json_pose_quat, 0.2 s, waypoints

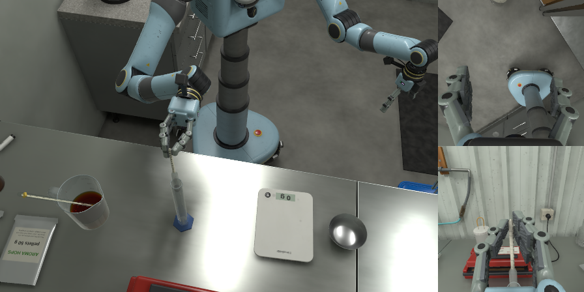R 551 -578 400, 71 -70 11, -70 -71 0, 7. L 614 241 78, 0 0 -100, 0 -100 0, 104. Camera 999 -750 1120, -46 31 -83, 56 83 0
{"right": {"position": [0.551, -0.578, 0.400], "rotation": [0.284, 0.618, -0.254, 0.688], "gripper": 0.007}, "left": {"position": [0.614, 0.241, 0.078], "rotation": [0.000, -1.000, 0.000, 0.000], "gripper": 0.104}}

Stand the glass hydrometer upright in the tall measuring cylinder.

{"right": {"position": [0.550, -0.578, 0.389], "rotation": [0.285, 0.618, -0.254, 0.687], "gripper": 0.000}}
